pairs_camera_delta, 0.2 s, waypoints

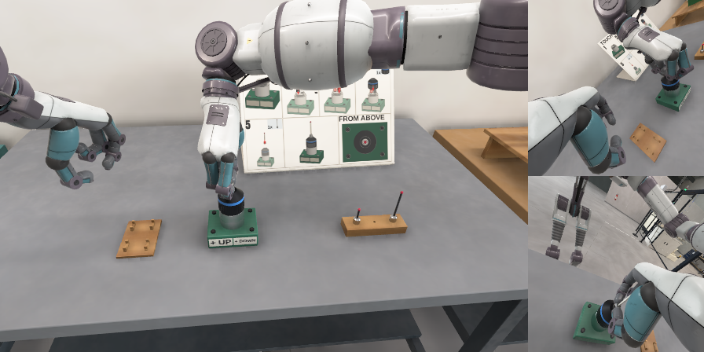R -69 26 608, 0 83 56, -15 55 -82, 0, tips 24 42 133, 28 70 136, 9 56 79. L -291 -3 562, -1 81 58, -34 54 -77, 13, tips 24 -35 133, 26 -82 136, 9 -55 93. Camera 1343, 1 -81 -58

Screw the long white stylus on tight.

R: position x=-1 y=-1 z=+3 rotation rx=-0.7 ry=+23.1 rz=+17.9 thumb thumb_x=+2 thumb_y=+17 thumb_z=-9 index index_x=+2 index_y=-17 index_z=-10 middle middle_x=+0 middle_y=-1 middle_z=+1 | L: position x=+0 y=+0 z=+0 rotation rx=+0.4 ry=-0.5 rz=+0.3 thumb thumb_x=+0 thumb_y=+1 thumb_z=+0 middle middle_x=-1 middle_y=+0 middle_z=+0
